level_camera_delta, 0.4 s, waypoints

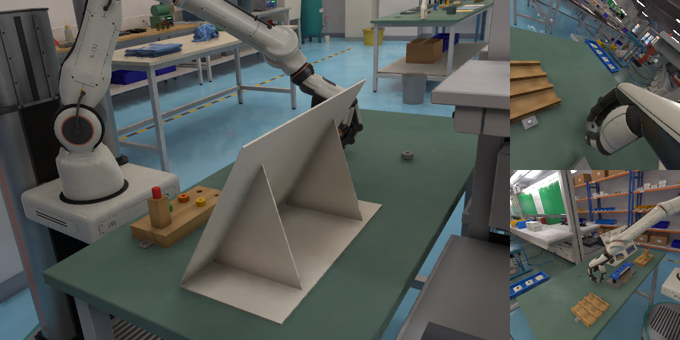R 187 428 1234, 0 100 -1, 100 0 -9, 20, tips 21 45 176, 34 85 178, 9 87 178, -14 58 81, -31 59 73. Base. Camera 465, -3 37 93, 100 7 0

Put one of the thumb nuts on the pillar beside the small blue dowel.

R462445474500481500485t502514496i499492497m499494497r500502498l501500500 B500500500
